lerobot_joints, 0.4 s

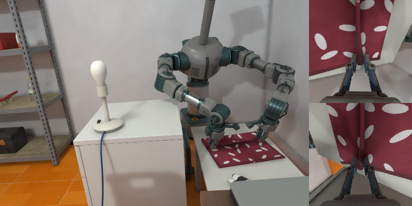R joints 117 15 -109 62 113 -88 -48, 604 -99 479, -44 0 -90, 90 1 -44, 17. L joints 108 23 -90 66 98 -98 -46, 599 146 478, -44 -1 -90, -90 -2 44, 18. Torso joints 14. Base. Camera 1527 -421 1031, -95 6 -32, 9 99 -9
{"right_j1.pos": 117.1, "right_j2.pos": 15.3, "right_j3.pos": -108.8, "right_j4.pos": 61.7, "right_j5.pos": 113.2, "right_j6.pos": -87.8, "right_j7.pos": -47.5, "right_grip.pos": 18, "left_j1.pos": 107.6, "left_j2.pos": 23.3, "left_j3.pos": -90.2, "left_j4.pos": 66.2, "left_j5.pos": 97.8, "left_j6.pos": -97.6, "left_j7.pos": -45.7, "left_grip.pos": 19, "t1.pos": 13.6, "forward.pos": 0.0, "left.pos": 0.0, "turn_left.pos": 0.0}

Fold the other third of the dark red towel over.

{"right_j1.pos": 117.8, "right_j2.pos": 13.1, "right_j3.pos": -107.7, "right_j4.pos": 56.0, "right_j5.pos": 112.4, "right_j6.pos": -89.7, "right_j7.pos": -50.8, "right_grip.pos": 32, "left_j1.pos": 109.2, "left_j2.pos": 20.8, "left_j3.pos": -89.5, "left_j4.pos": 60.4, "left_j5.pos": 96.7, "left_j6.pos": -98.4, "left_j7.pos": -48.9, "left_grip.pos": 33, "t1.pos": 13.8, "forward.pos": 0.0, "left.pos": 0.1, "turn_left.pos": 0.0}
